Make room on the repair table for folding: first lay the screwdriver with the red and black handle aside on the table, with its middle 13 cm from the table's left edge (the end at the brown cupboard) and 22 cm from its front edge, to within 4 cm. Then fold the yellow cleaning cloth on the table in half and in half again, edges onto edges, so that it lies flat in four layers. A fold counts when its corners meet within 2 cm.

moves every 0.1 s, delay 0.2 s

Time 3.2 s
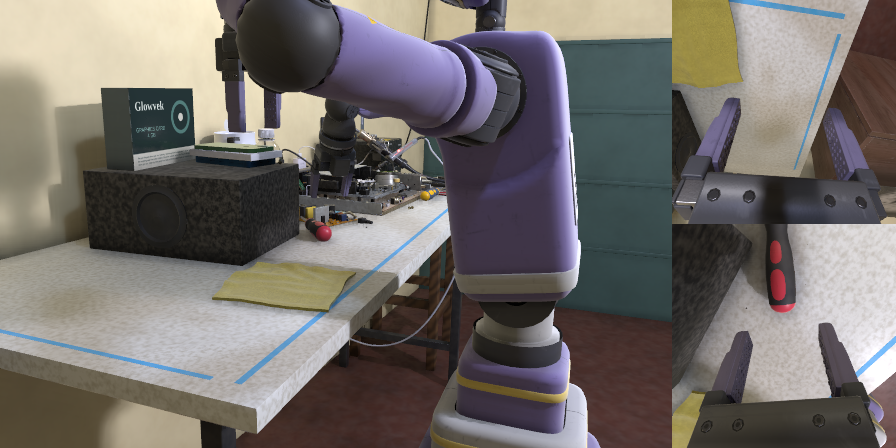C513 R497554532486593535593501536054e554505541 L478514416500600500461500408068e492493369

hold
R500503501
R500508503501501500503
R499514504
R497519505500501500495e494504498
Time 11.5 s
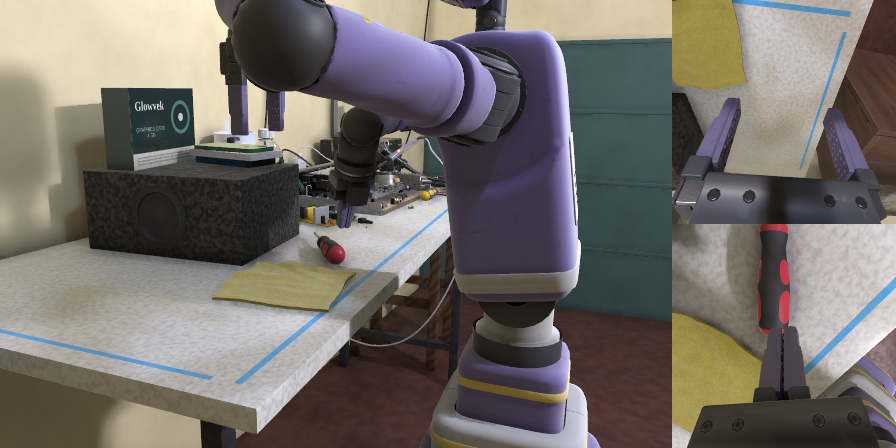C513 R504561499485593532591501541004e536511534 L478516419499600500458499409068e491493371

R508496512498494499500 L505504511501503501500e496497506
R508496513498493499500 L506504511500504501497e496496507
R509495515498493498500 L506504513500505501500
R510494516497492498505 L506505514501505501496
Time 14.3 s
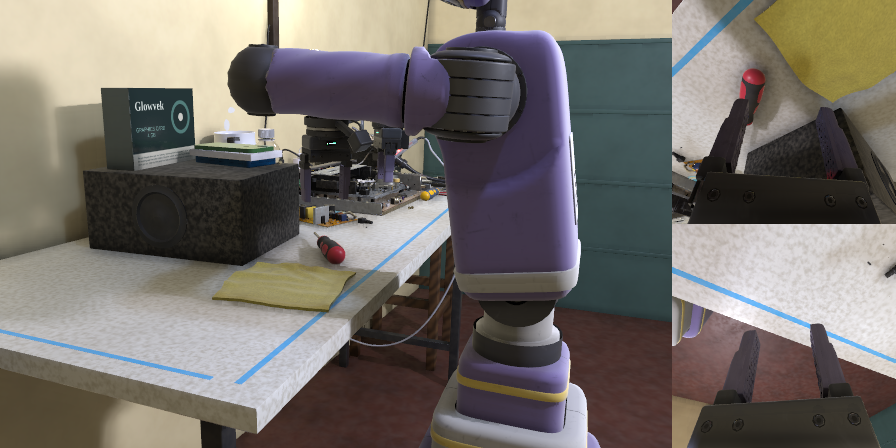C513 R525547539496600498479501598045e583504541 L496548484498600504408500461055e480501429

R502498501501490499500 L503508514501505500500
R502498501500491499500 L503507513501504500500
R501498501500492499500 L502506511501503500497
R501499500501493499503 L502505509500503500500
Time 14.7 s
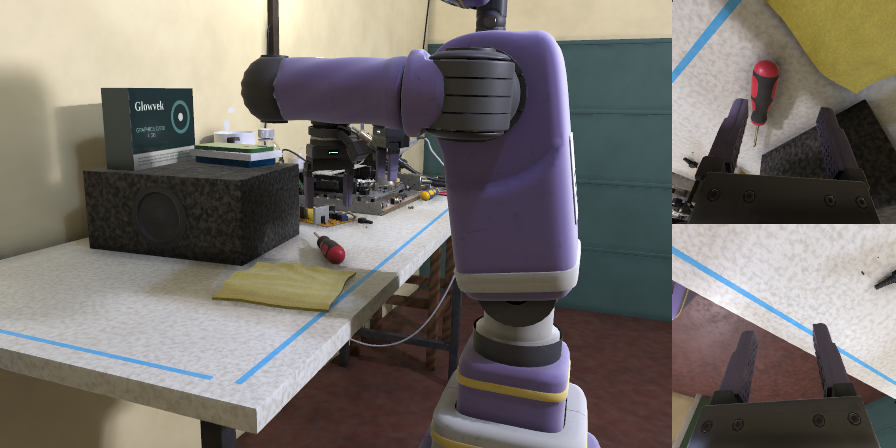C513 R526547540498600498463501593045e583504541 L497552491498600505405500468058e483503435

R501499499501493499500 L502505508500503500500
R502499499501494500503 L502504508501503500500
R501499499501495500500 L502504507501503500500
R501499499500495500500 L502504506
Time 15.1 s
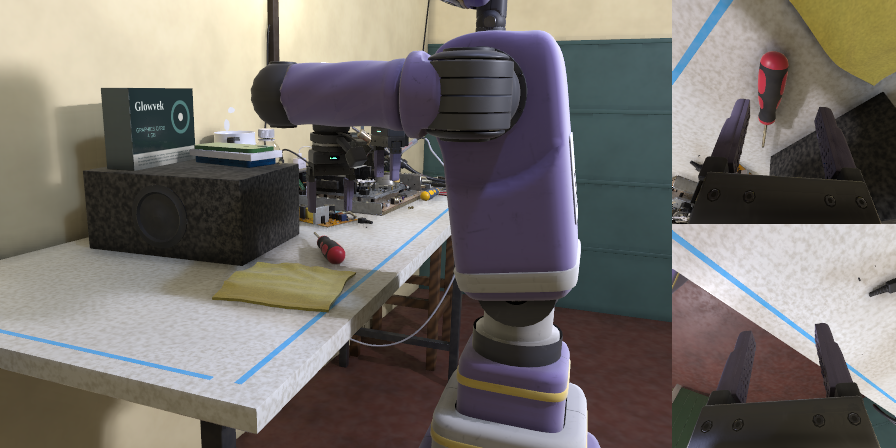C513 R526547541499600499454500589049e583504541 L498554496499600505404500472053e485505439

R501499499500495500500 L502503506500502500500
R501499499501496500500 L502503505
R501499498501498499504
R500499498500499500500 L501500499
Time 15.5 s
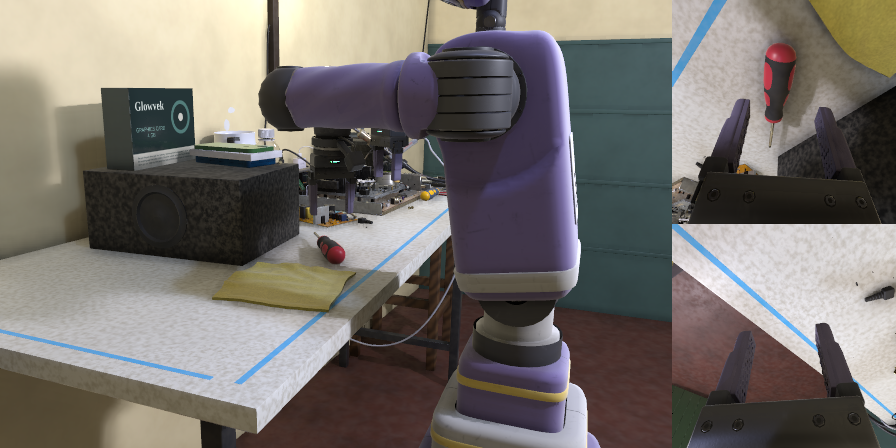C513 R526546541499600500448500585049e583504541 L498556499499600505403500475053e487506442

R500499498500500500497
R501499499500500500500
hold
hold
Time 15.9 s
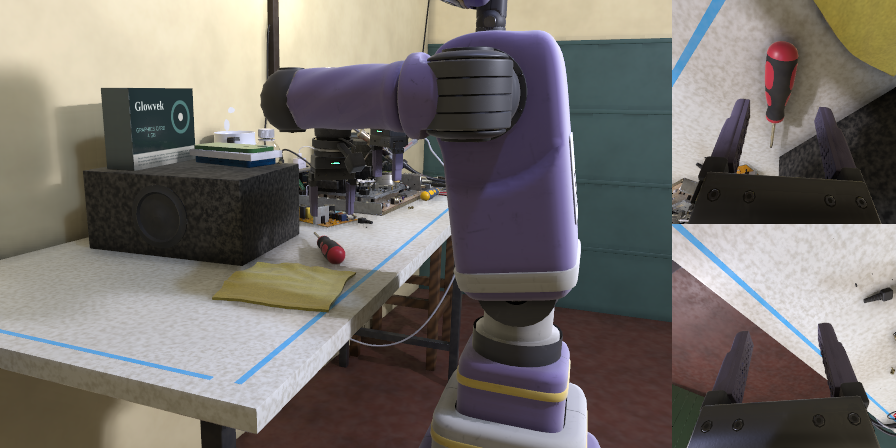C513 R526546541500600500447500585050e582504541 L499556499499600505403500475053e487506442

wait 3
R501499498 L501498497
hold
R500499498
hold
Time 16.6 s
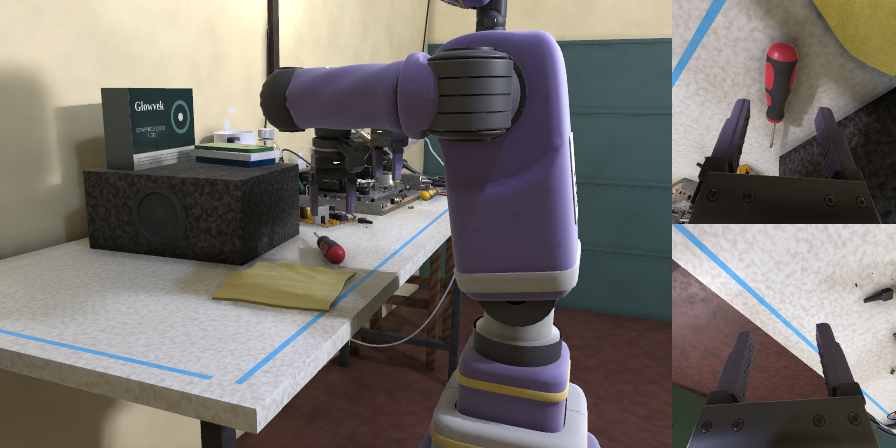C513 R526546541500600500447500585050e582504541 L499556499499600505403500475053e487506442

hold
L501503501
L501506503
L500508504499500500500
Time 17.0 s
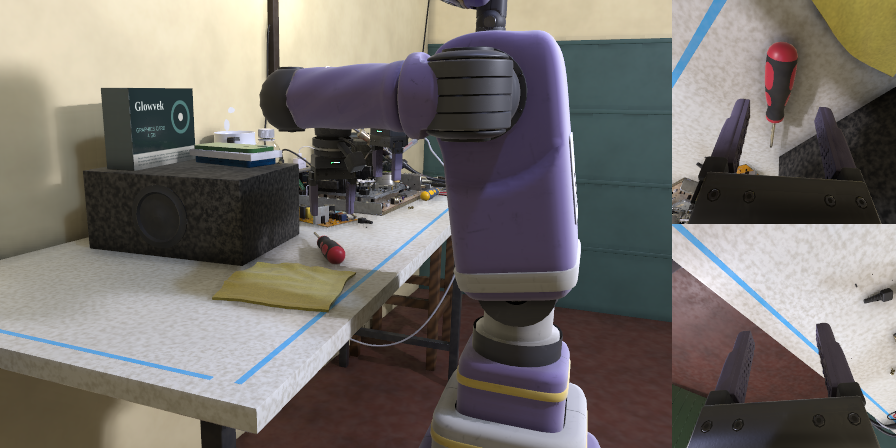C513 R526546541500600500447500585050e582504541 L499557499499600505403500475053e487506442

L500511506498500500500
L501515507498500500500
L501518508498500500500
L500520507
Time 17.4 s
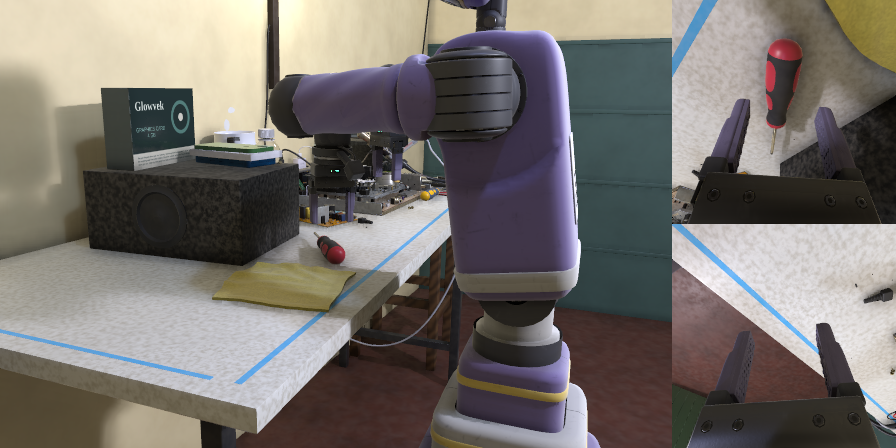C513 R526546541500600500447500585050e582504541 L498562503499600502403500475053e490509446

L499520505
L500518502
L501514500
L501510499500499500500
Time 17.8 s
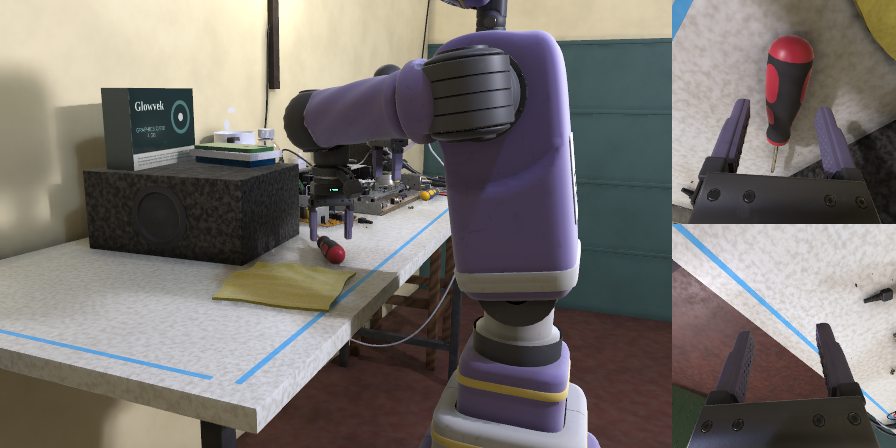C513 R526546541500600500447500585050e582504541 L498571506499600501403499475053e494514450

L501507499
L501503498
hold
L500499498
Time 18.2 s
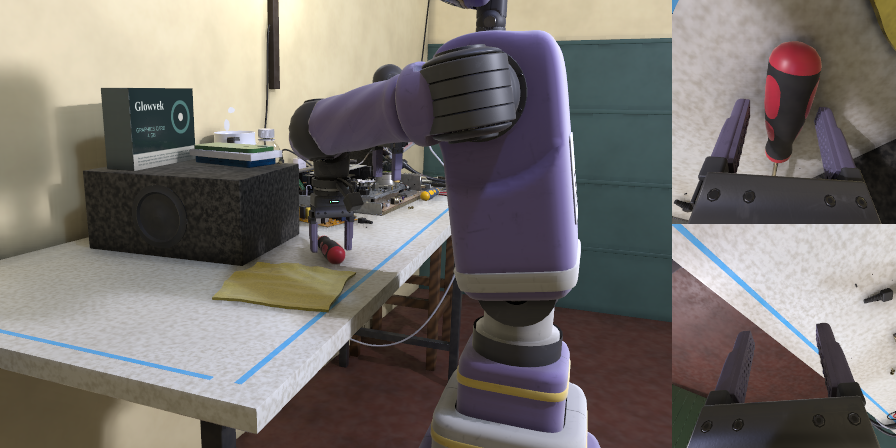C513 R526546541500600500447500585050e582504541 L498575506499600500403499474053e495516450

hold
hold
hold
L501501497
L501503497e501499501
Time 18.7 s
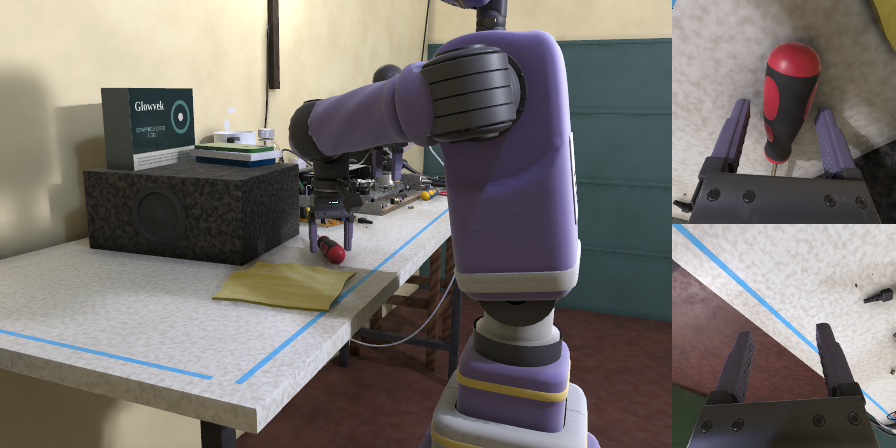C513 R526546541500600500447500585050e582504541 L498575506499600500403499474053e495517450

L500504497e502499502
L500503497
hold
L501500498
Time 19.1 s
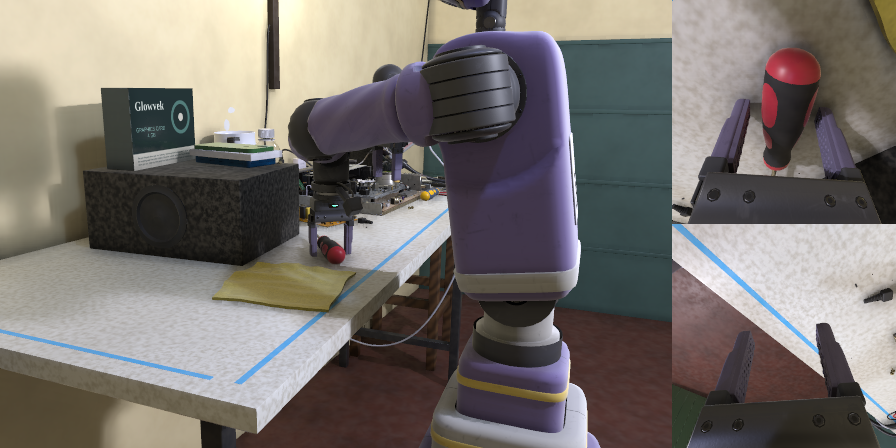C513 R526546541500600500447500585050e582504541 L498577505499600500403499474053e495516450

hold
hold
L501499498500501500460
L501499498500501500460
L501499498501500500460
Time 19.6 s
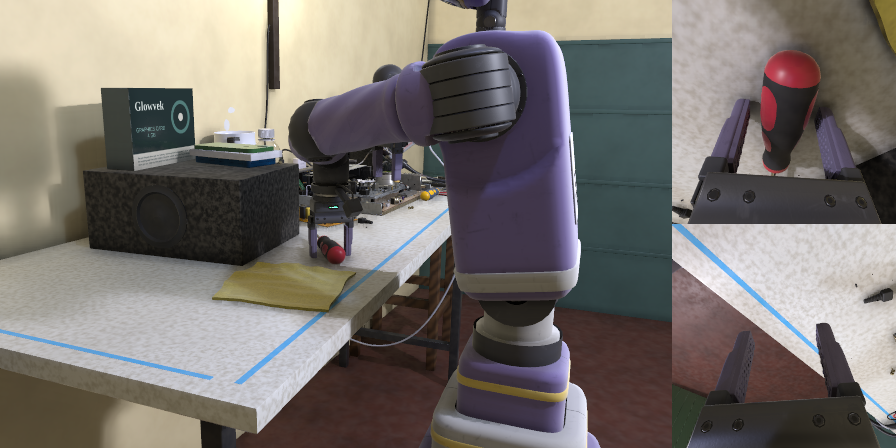C513 R526546541500600500447500585050e582504541 L498577505499600500403499475053e495516450

L501499498501500500460
L501499498500500500490
L501499498500500500490
L501499498500500500490
hold
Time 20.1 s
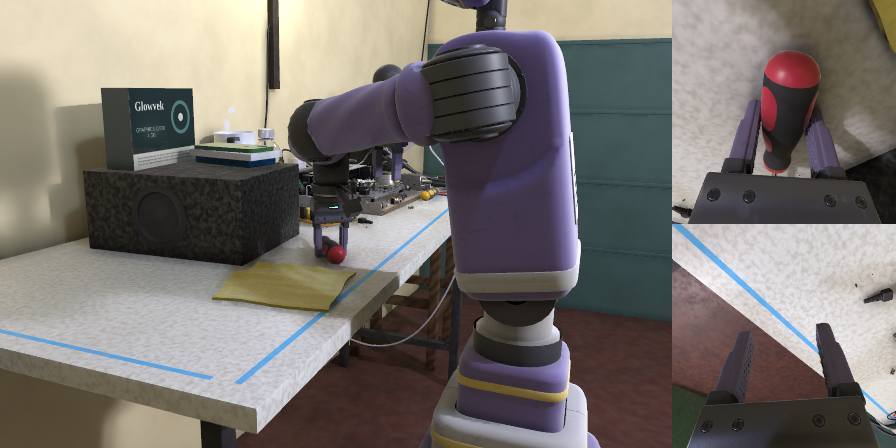C513 R526546541500600500447500585050e582504541 L498577505500600500403500475035e495517450

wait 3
L501497497
L501494497
L501490496
L500487494
L500486494
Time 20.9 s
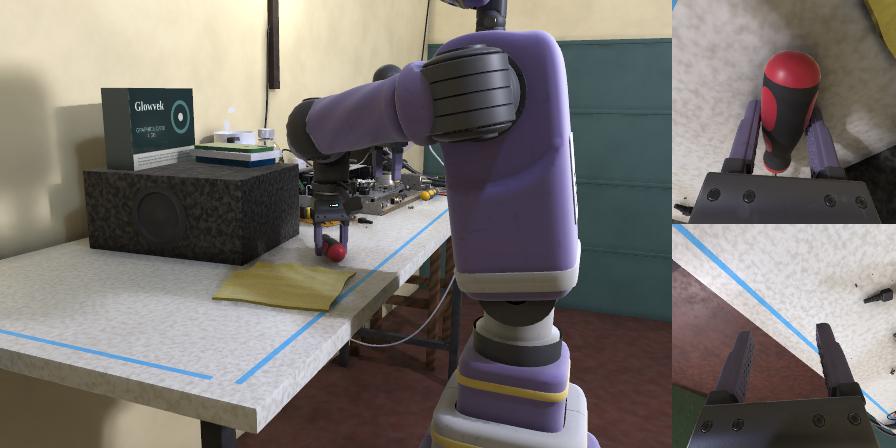C513 R526546541500600500447500585050e582504541 L498575505499600501403500475035e494515449

L500487495
L500490496
L501493496
hold
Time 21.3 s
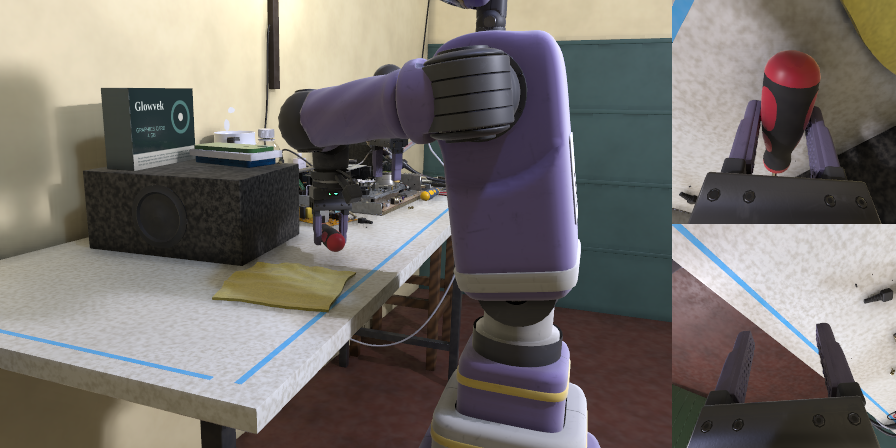C513 R526546541500600500447500585050e582504541 L498570503499600501403500475035e492513448

L501498498
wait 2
L500498495
L499497490
L498496488
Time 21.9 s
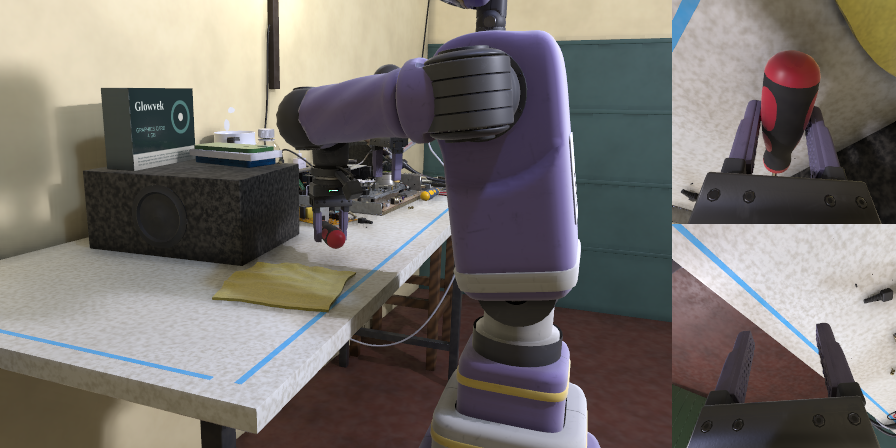C513 R526546541500600500447500585050e582504541 L498569503500600501403500475035e491512447

L497496487
L497497487
L496497486
L496497483500499500500
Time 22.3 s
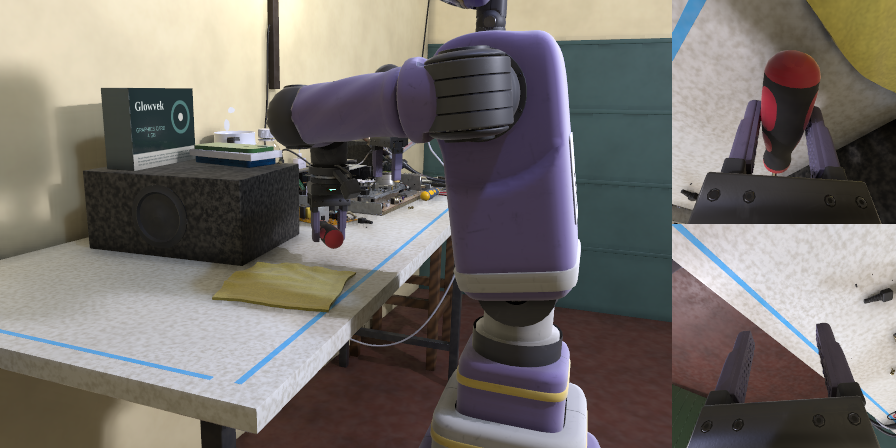C513 R526546541500600500447500585050e582504541 L497568498499600501403500475035e487512442

L496497481
L494497479499499500500
L493496477499499500500
L491496475500498500500
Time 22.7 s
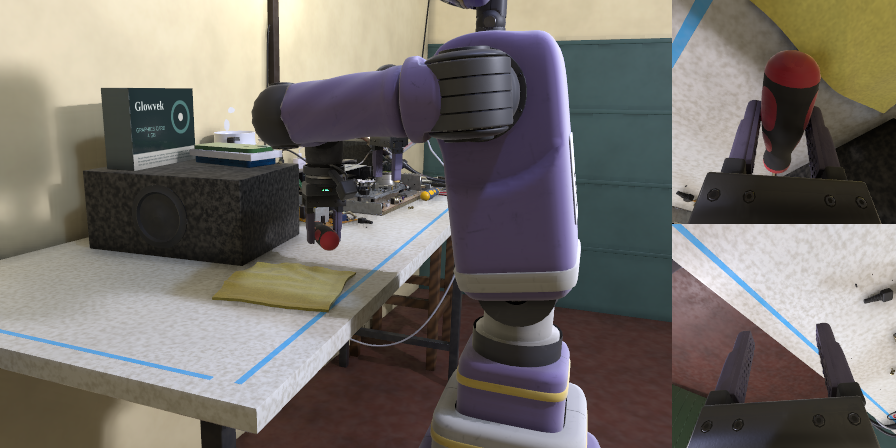C513 R526546541500600500447500585050e582504541 L495567491499600501403500474035e483511435

L490497474500498500500e491495478
L489498472500498500500
L488498470499497500500
L486498468499494500500
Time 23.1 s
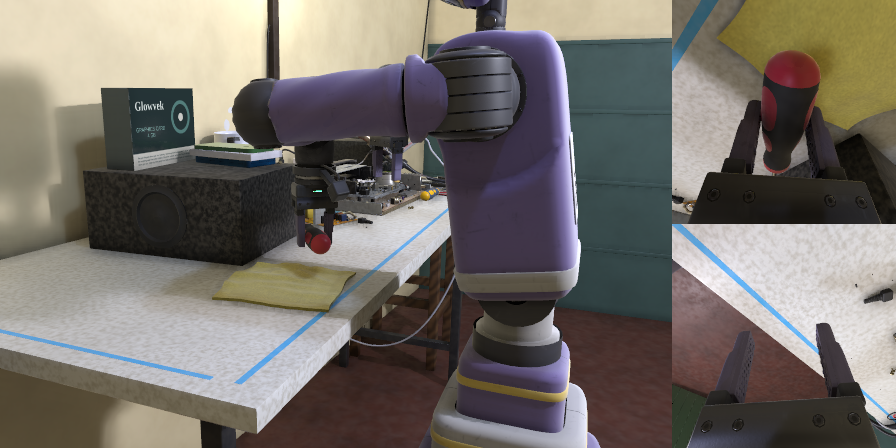C513 R526546541500600500447500585050e582503541 L490566480499600501404500471035e479509424

L484498467500492500500
L483499465500490500500
L483499463500488500500
L482500464500486500500
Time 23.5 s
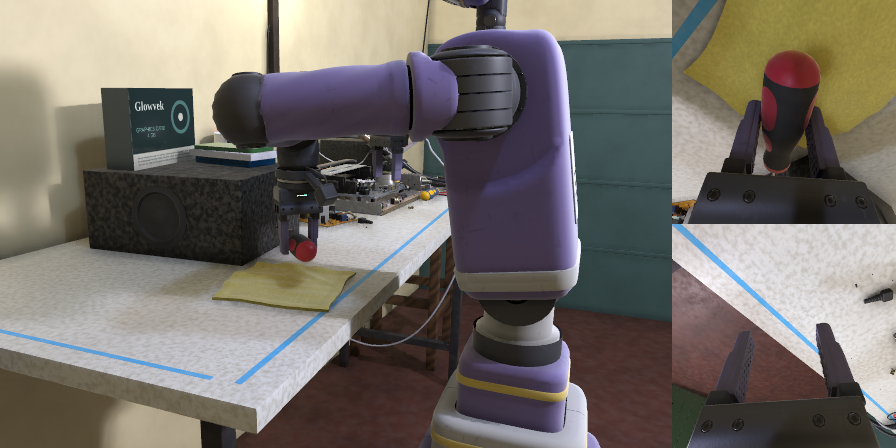C513 R526546541500600500447500585050e582503541 L484565467499600501407500462035e476509409

L481500466499485500500
L481501467499486500500e504496473
L481501469500486500500
L480500470500486500500
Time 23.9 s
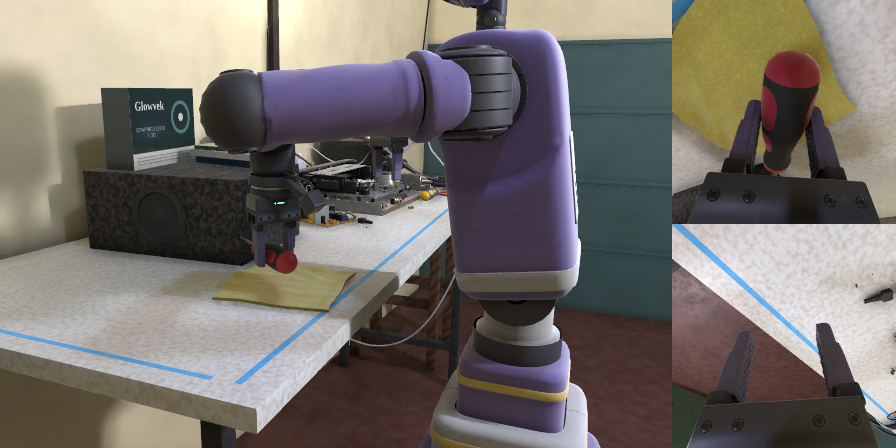C513 R526546541500600500447500585050e582504541 L476566451500600500417500444035e478508394

L479500472500486500500
L479502474500486500500
L480503476499486500500
L482503478499487500500
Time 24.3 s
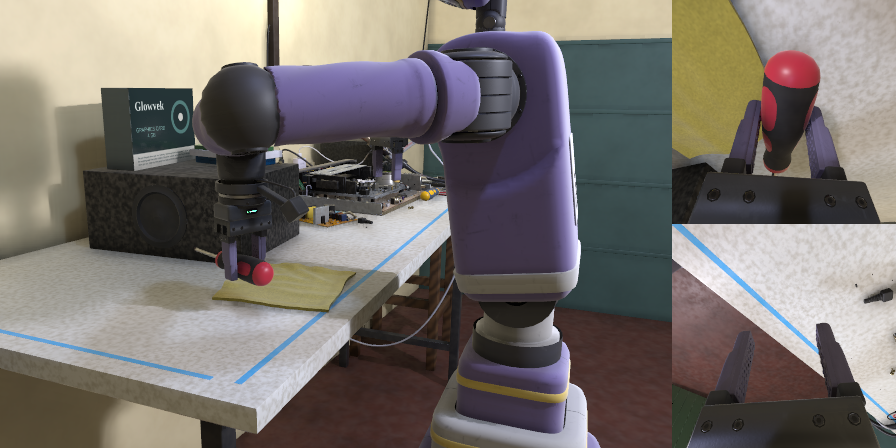C513 R526546541500600500447500585050e582504541 L467566439500600501431501428035e481508384

L483503481500489501500
L484503484500490501500
L486503486500491500500
L488503488500493500500
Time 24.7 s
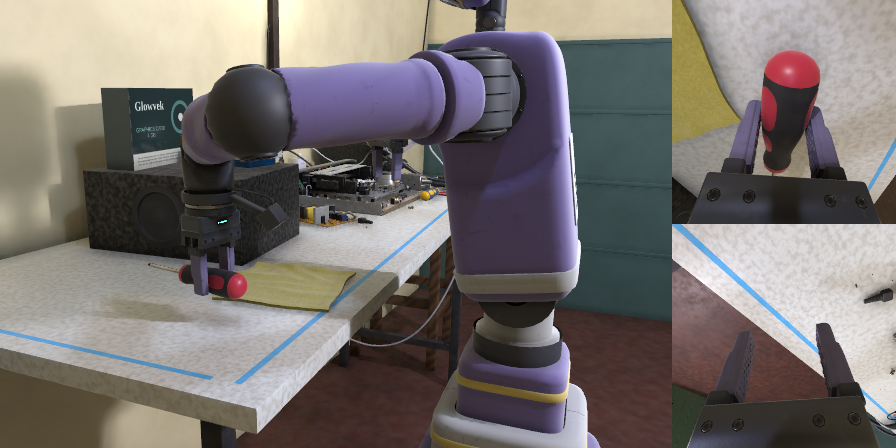C513 R526546541500600500447500585050e582504541 L459568430500600500446500416035e483508380

L490503490500494501500
L492503492500495501500
L493504493500496500500
L495506495500496500500
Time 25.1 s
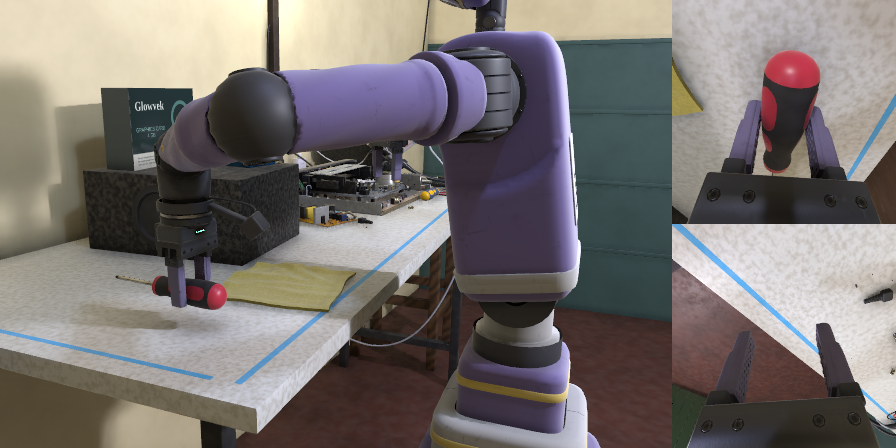C513 R526546541500600500447500585050e582504541 L453570425500600500455500411035e484509379

L496508496500497500500
L497509496500498500500
L497509497500498501500
L499505498
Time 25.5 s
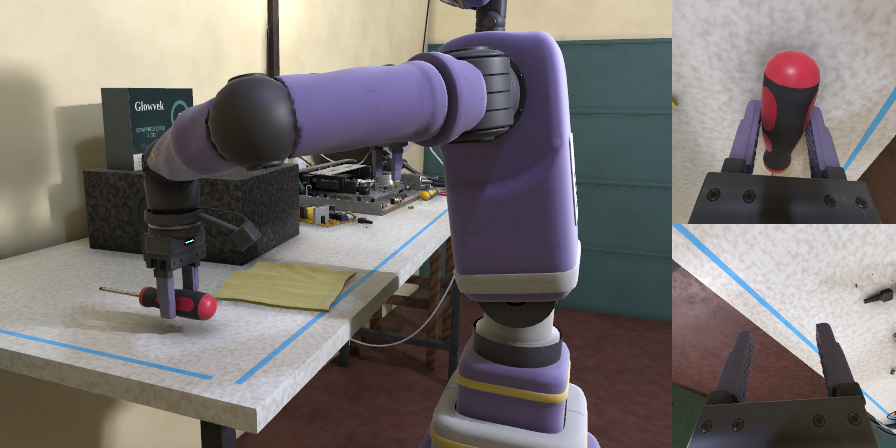C513 R526546541500600500447500585050e582504541 L451573423500600500460500409035e483511380

hold
L501499499500500500500
hold
hold
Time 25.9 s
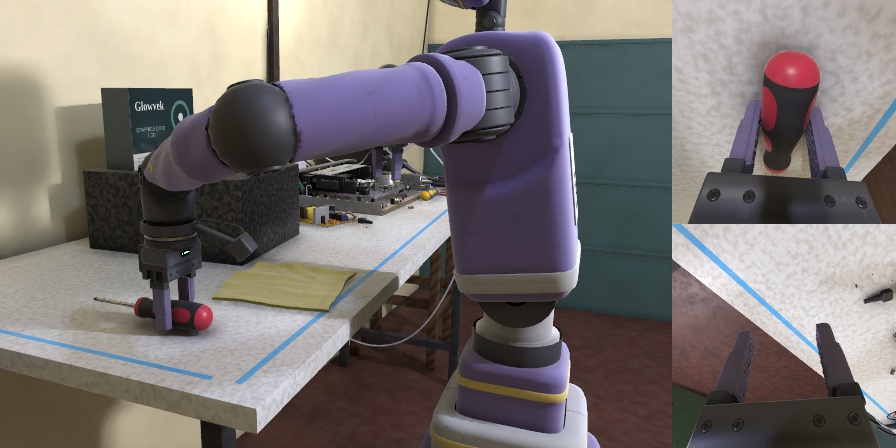C513 R526546541500600500447500585050e582504541 L450575423499600500461500408035e483511380

L501500500
L501501500
L500501500
L500501500
L501502500
hold
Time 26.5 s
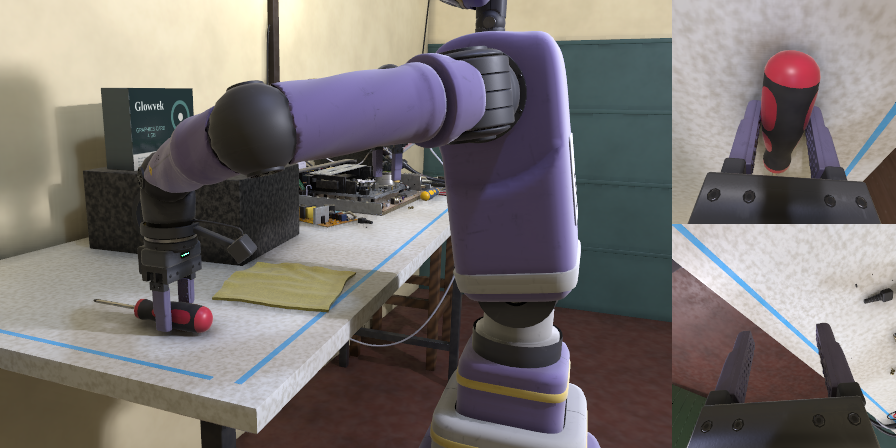C513 R526546541500600500447500585050e582504541 L449576423500600500461500408035e483512381

L501501499
L501499499
hold
hold
hold
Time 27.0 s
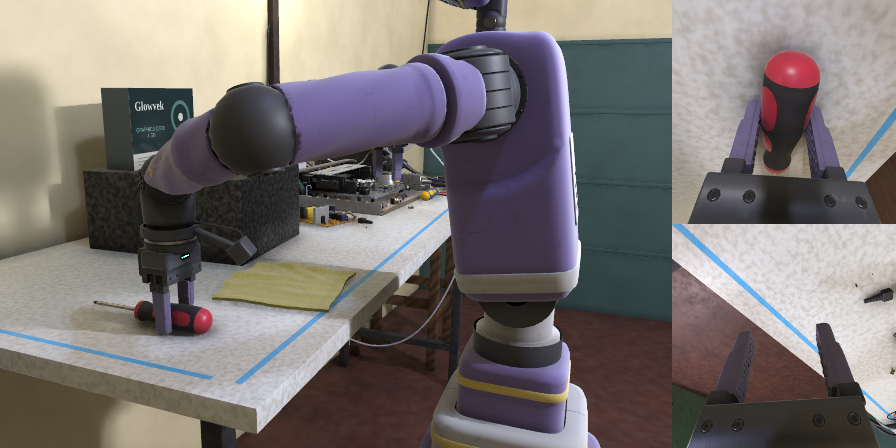C513 R526546541500600500447500585050e582504541 L450577423499600500461500408035e483512381

hold
hold
L501499499500500500517
hold
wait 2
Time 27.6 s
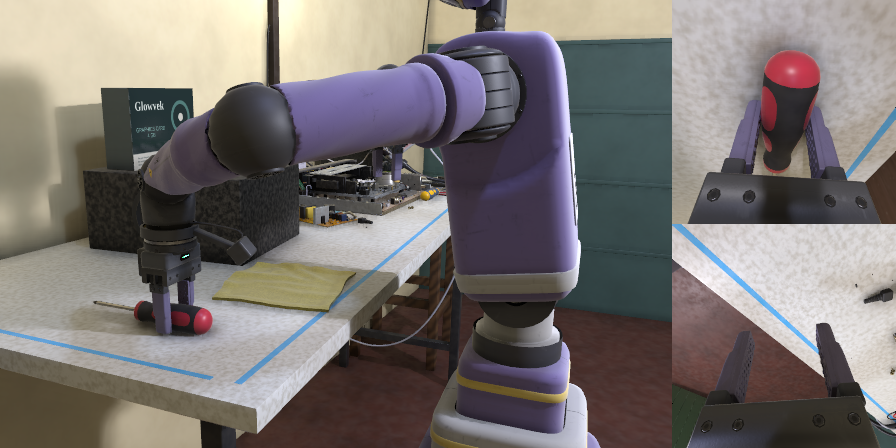C513 R526546541500600500447500585050e582504541 L450577423500600500461500408042e483512381

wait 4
L502500500
hold
L501500500
hold
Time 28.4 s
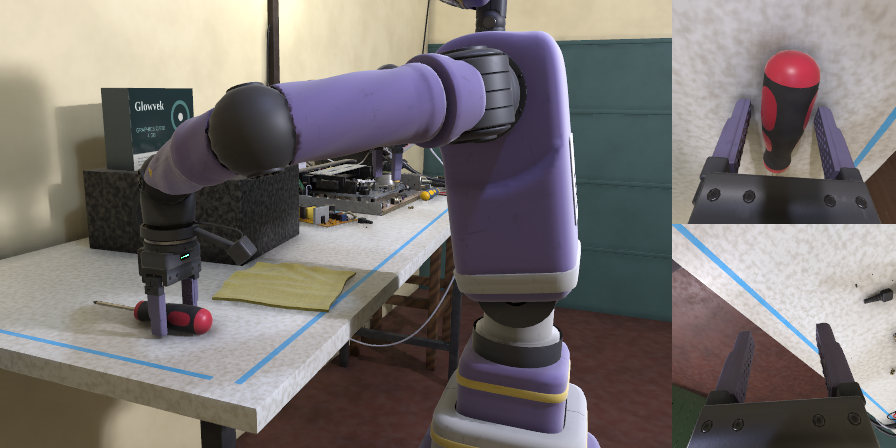C513 R526546541500600500447500585050e582504541 L450577423500600500461500408052e483512381

hold
L501495499
L501490499
L501488500
L501488500
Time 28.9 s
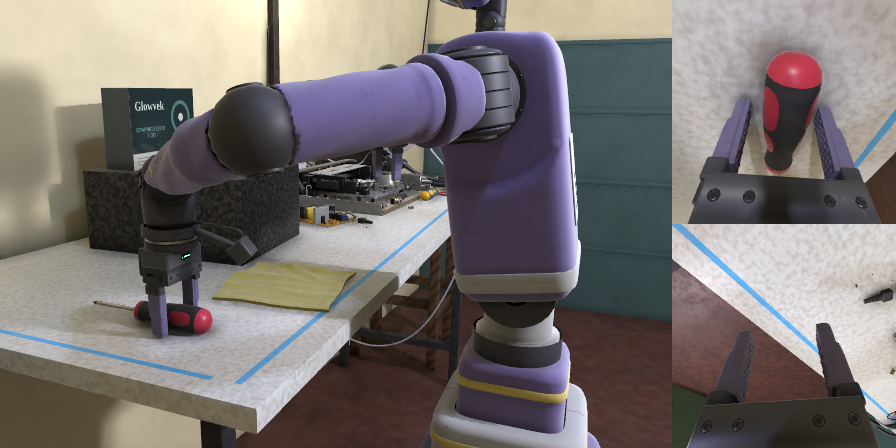C513 R526546541500600500447500585050e582504541 L450576423500600500461500408052e483511381

L501488500
L502488500
L502488499
L501488499
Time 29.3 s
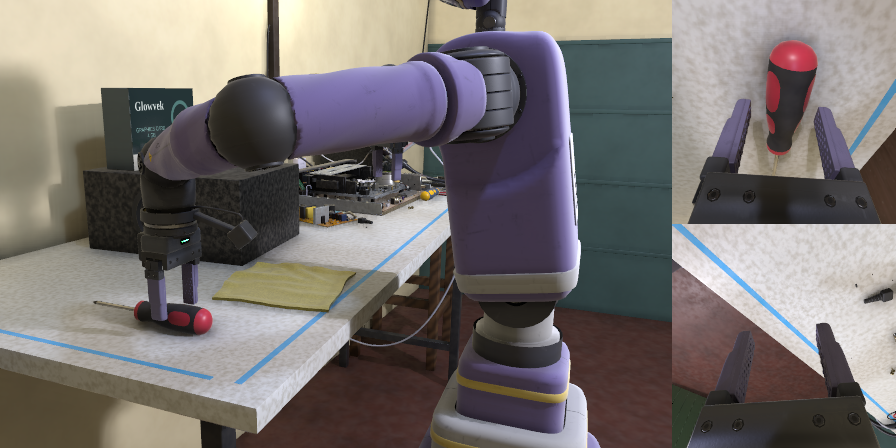C513 R526546541500600500447500585050e582504541 L450571424499600500461500408052e483510380

L501490499
L501491500
L502492500500501500500
L502492500500502500500
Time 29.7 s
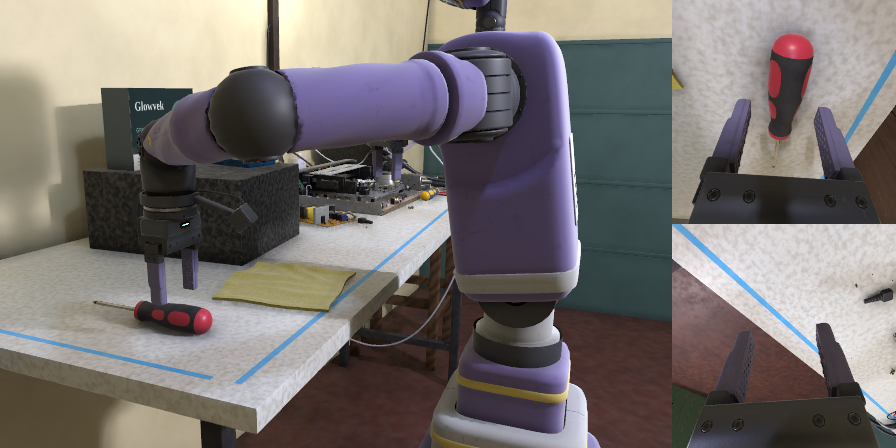C513 R526546541500600500447500585050e582504541 L450566423499600500461500408052e484508379

L502491501500504500500
L503491502500505500500
L503491501500507500500
L503491501500508500500
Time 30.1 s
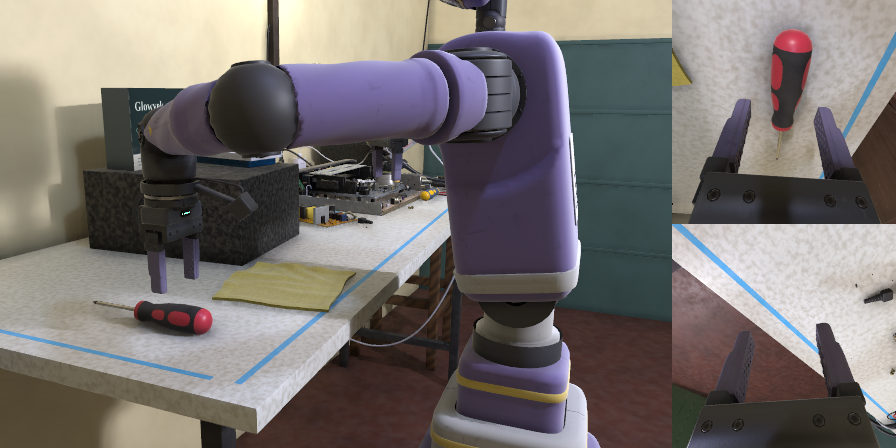C513 R526546541500600500447500585050e582504541 L450562424499600500457500410052e484507379

L504491502500510500500
L505491503500511500500
L506491503500513500500
L506492503500514500500
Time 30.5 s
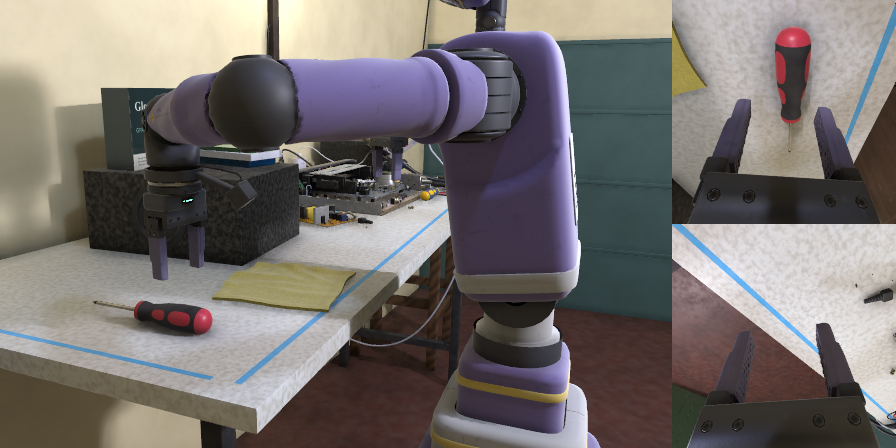C513 R526546541500600500447500585050e582504541 L452559425499600500445500416052e484506379

L506493503500515500500
L506493504500516500500
L506493504500517500500
L506494503500517500500
